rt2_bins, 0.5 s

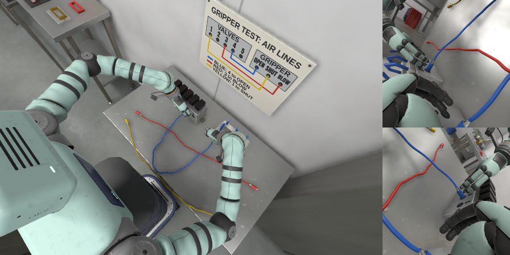R 518 -103 86, 19 -1 -98, 4 100 0, 36, tips 13 15 104, 18 64 105, 3 63 105. L 517 100 83, 19 0 -98, -1 100 0, 36, tips 13 -16 104, 18 -64 106, 4 -64 105. Base. Camera 199 -226 882, 33 27 -91, 71 -71 5

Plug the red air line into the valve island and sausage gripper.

0 127 128 132 128 128 128 143 128 128 128 128 128 128 128 128 128 127 128 131 128 128 128 143 128 128 128 128 128 128 128 128 128 128 128 128
